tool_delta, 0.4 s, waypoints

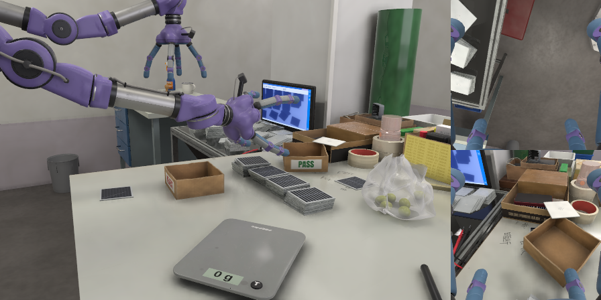R 132 224 1140, 73 24 65, 35 69 -64, 195, tips 0 -110 179, 110 0 178, 0 109 179, -110 0 179. L -192 101 1485, 0 100 0, -2 0 -100, 195, tips 0 110 179, 110 0 179, 0 -110 179, -110 0 179. Camera 361, 0 26 96, 100 0 0

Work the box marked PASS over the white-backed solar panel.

R500501497499500500500t500499500i500500500m499503499r500500500 L500500500
